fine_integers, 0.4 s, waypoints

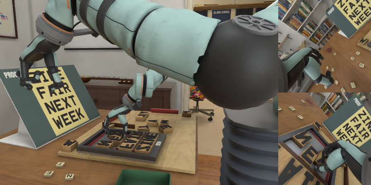R 542 62 40, 0 0 -100, 100 1 0, 39, tips 13 12 104, 18 64 105, 4 64 105. L 571 373 241, 0 0 -100, -100 0 0, 27, tips 13 -12 90, 13 -67 92, 5 -37 62. Base. Camera 261 720 313, 28 -94 -17, -96 -29 0
54179,6197,3952,-22067,-22355,33,3901,1293,1249,10444,1777,6393,10503,372,6427,10501,57058,37317,24143,-22209,22207,18,2721,1274,-1178,9034,1318,-6670,9165,507,-3650,6227,0,0,0

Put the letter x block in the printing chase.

54157,6872,3902,-22053,-22352,37,2444,1392,2649,10244,1751,5529,10351,392,6034,10412,57073,37316,24136,-22210,22209,18,2789,1268,-1172,9031,1299,-6710,9129,508,-3702,6184,13,-3,1
